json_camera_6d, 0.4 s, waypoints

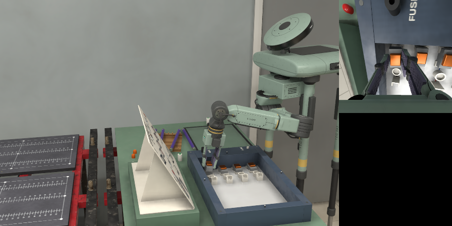R 171 215 1850, -15 91 38, 98 7 21, 30. Base. Camera 1675, -2 -95 -32
{"arm": {"position": [0.171, 0.215, 1.850], "rotation": [-0.166, -0.399, 0.902, 0.975, 0.071, 0.210], "gripper": 0.030}, "base": [0.000, 0.000, 0.000]}

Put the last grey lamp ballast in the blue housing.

{"arm": {"position": [0.171, 0.219, 1.851], "rotation": [-0.166, -0.398, 0.902, 0.975, 0.071, 0.211], "gripper": 0.000}, "base": [0.000, 0.000, 0.000]}
